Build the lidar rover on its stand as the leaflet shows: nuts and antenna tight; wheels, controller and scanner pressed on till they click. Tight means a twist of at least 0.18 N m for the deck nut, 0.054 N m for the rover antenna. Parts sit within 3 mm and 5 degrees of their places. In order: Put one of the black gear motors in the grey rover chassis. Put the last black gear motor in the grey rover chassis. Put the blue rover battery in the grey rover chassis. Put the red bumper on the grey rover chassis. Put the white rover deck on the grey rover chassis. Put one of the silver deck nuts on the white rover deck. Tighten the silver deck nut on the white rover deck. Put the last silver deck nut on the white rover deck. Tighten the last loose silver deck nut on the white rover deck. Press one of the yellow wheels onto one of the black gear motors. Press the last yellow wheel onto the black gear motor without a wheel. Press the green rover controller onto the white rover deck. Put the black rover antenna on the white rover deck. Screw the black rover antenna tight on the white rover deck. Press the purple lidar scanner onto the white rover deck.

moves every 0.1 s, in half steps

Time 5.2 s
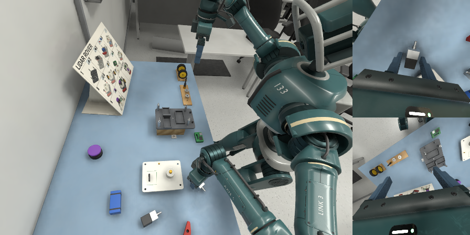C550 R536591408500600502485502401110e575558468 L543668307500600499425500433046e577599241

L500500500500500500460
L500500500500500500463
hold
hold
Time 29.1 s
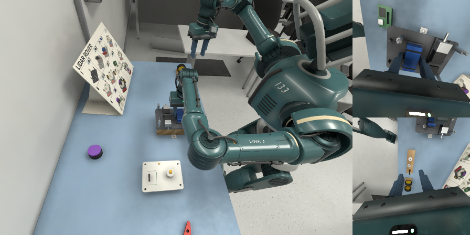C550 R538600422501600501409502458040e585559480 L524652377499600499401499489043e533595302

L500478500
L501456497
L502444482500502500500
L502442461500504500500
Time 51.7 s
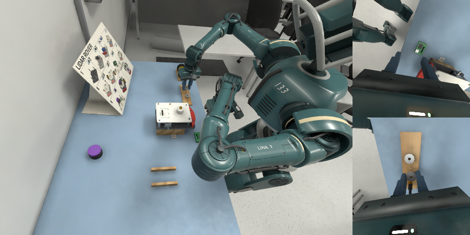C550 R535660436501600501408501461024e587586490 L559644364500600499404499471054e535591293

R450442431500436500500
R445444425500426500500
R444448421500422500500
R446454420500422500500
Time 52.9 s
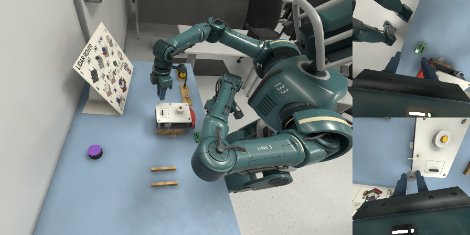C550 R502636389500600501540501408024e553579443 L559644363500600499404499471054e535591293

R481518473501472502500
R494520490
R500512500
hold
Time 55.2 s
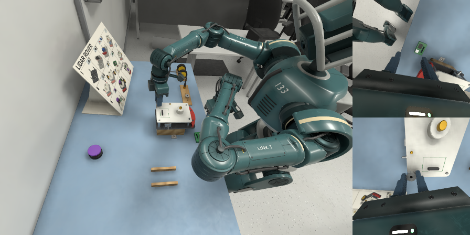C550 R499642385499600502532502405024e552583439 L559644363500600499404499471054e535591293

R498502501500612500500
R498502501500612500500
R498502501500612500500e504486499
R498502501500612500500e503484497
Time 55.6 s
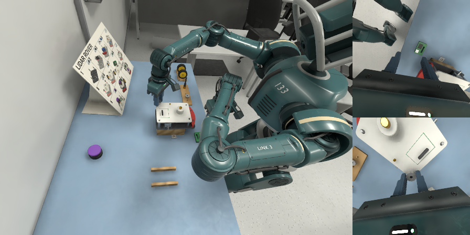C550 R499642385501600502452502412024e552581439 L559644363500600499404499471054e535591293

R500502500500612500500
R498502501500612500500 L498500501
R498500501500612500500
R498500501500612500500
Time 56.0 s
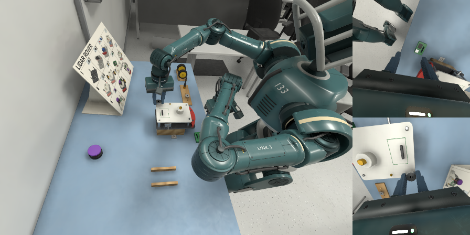C550 R499642385502600501401502485024e552579438 L559644364500600499404499471054e535591293

R498500501500612500500
R498500501500614500500e504484494
R498500501501612502500
R498500501500612500500
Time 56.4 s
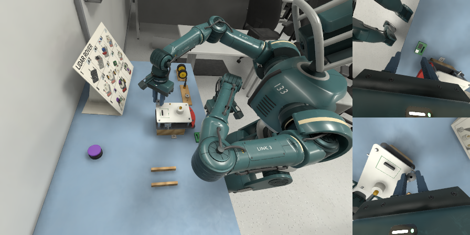C550 R500642385502600499416502554024e553576437 L559644364500600499404499471054e535591293

R498500501500612500500
R498500501501612502500
R496500501501612502500
R498500501500612500500
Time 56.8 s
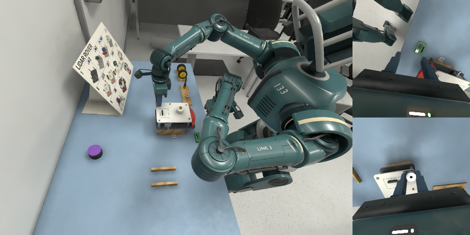C550 R500642385500600498491502600024e553574436 L559644364500600499404499471054e535591293

R498500501500612500500e504482488
R498500501502612499500e503480486
R496500501502614499500e503482486
R496500501500612500500
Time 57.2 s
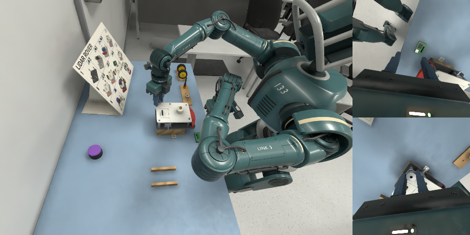C550 R500642385500600498559502581024e554570434 L559644364500600499404499471054e535591293

R498500501500612500500
R498500501502614499500
R498500501502612499500
R498500501502612499500
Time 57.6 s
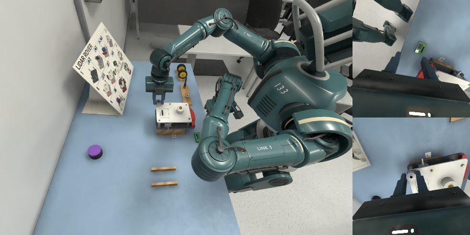C550 R500642385499600499600501501024e555567432 L559644364500600499404499471054e535591293

R498500501500604500500
R499500503500566500500
R499500503500526500500
hold
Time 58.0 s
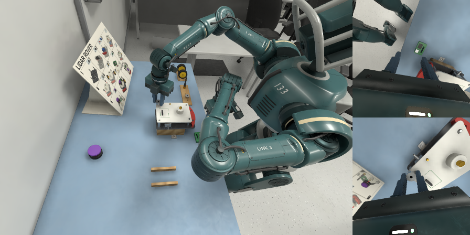C550 R500642385499600500588501453024e556565430 L559644363500600499404499471054e535591293

hold
R498500501500500500514
R498500501500500500507
R500500500
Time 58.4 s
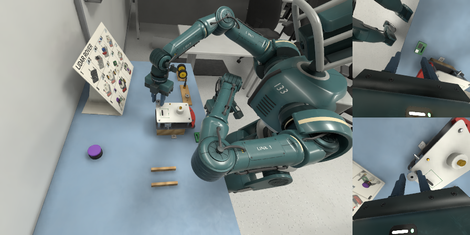C550 R499642386498600500588501452031e556565430 L559644364500600499404499471054e535591293

hold
hold
R500502500
R500506500
hold
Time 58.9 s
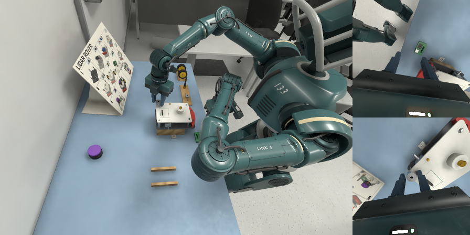C550 R499643385499600500588501453031e556565430 L559644364500600499404499471054e535591293

hold
hold
R500500500500454500500
R500500500500408500500
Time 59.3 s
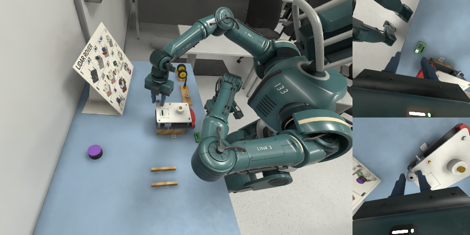C550 R499643385499600500596501474031e555566431 L559644364500600499404499471054e535591293

R500500500500390500500
R500502500500390500500
R500500500500388500500
R500500500500390500500e498510505
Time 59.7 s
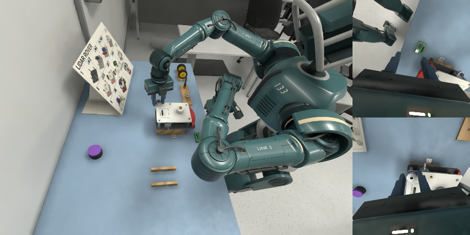C550 R499643385499600499591501542031e554570433 L559644364500600499404499471054e535591293

R499500498500388500500
R497500499500390500500
R498500501500390500500
R498500501500390500500
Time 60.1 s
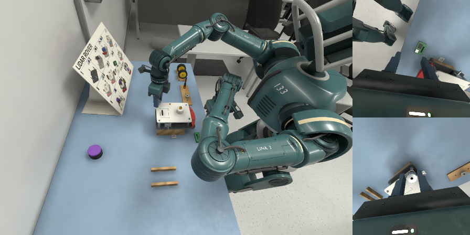C550 R499643385500600499532501595031e553573434 L559644364500600499404499471054e535591293

R500500500500388500500
R500500500498388501500
R500500500498388501500
R500500500500388500500
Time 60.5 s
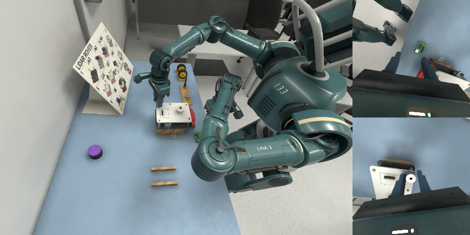C550 R499643385501600499444502583031e553576437 L559644364500600499404499471054e535591293

R500500500500388500500
R500500500500390500500e500506504
R500500500500390500500e499504503
R500500500500388500500e499506503
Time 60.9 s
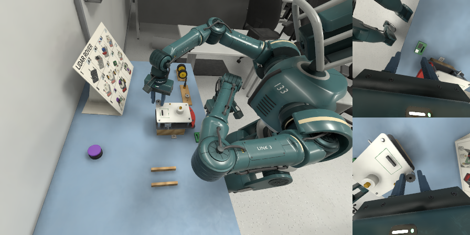C550 R499643385502600500401502516031e552578437 L559644364500600499404499471054e535591293

R500502500500388500500
R502500499500388500500
R502500499500390500500
R500500500500390500500
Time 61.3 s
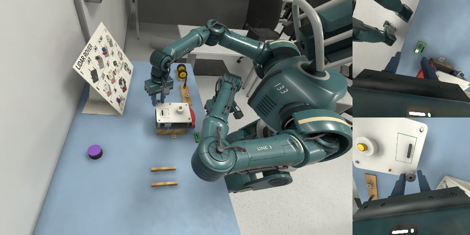C550 R499643385501600501421502439031e552580438 L559644364500600499404499471054e535591293

R498500501500390500500
R498500501500390500500
R500500500500390500500
R500500500500390500500
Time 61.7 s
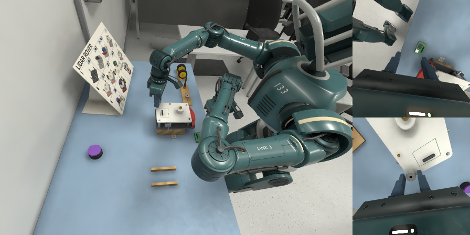C550 R499643385500600502490501401031e552583439 L559644364500600499404499471054e535591293

R500500500500388500500
R500500500500396500500
R500500500500434500500
R500500500500474500500
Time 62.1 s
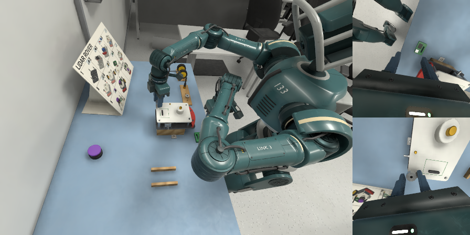C550 R499643385499600501548501412031e552584439 L559644364500600499404499471054e535591293

hold
R500502500500500500469
hold
hold
hold
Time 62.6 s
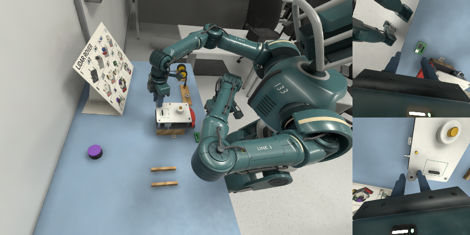C550 R499643385499600501548501412031e552585439 L559644364500600499404499471054e535591293

hold
hold
hold
hold
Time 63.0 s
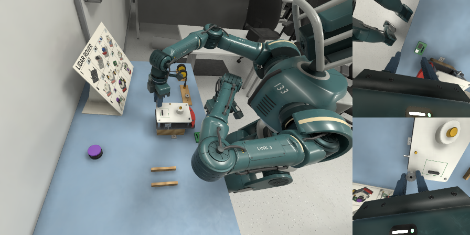C550 R499643385499600501548501412024e552585439 L559644364500600499404499471054e535591293

R500498500500508500500
R500498500500548500500e501488497
R500498500500588500500
R500498500500608500500
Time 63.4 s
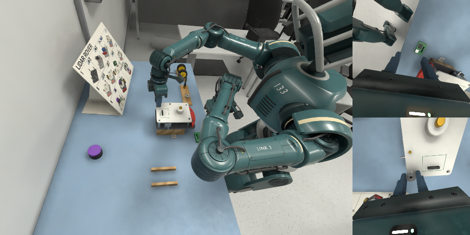C550 R499643385499600501517501401024e552583439 L559644364500600499404499471054e535591293

R500498500500612500500
R500498500500614500500
R500498500500614500500
R499498498500616500500
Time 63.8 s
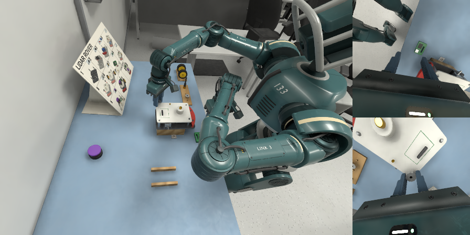C550 R499643386500600501439501421024e552582439 L559644364500600499404499471054e535591293

R499498498500614500500e502484493
R499498498500614500500
R499498496500614500500
R499498496500614500500
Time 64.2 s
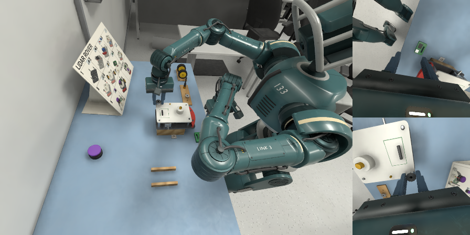C550 R499643386501600501400501492024e552579438 L559644364500600499404499471054e535591293

R499498496500616500500
R497498497498614501500
R497498497498614501500
R495498498498614501500e503482490
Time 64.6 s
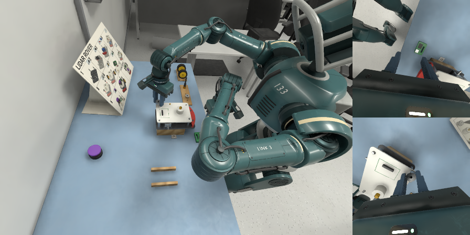C550 R500643386502600499427502569024e553577437 L559644364500600499404499471054e535591293

R495498498501614502500e502480489
R495498498501614502500e503484490
R493498498501616502500e501486491
R493498498501614502500e503486490
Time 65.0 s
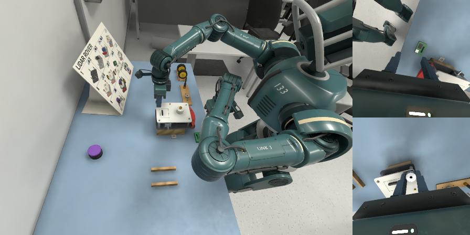C550 R500643385501600499502501600024e553574436 L559644364500600499404499471054e535591293

R494498500501614502500e503484490
R494498500501616502500e505484490
R494498500501614502500e504484488
R494498502501614502500e504484488
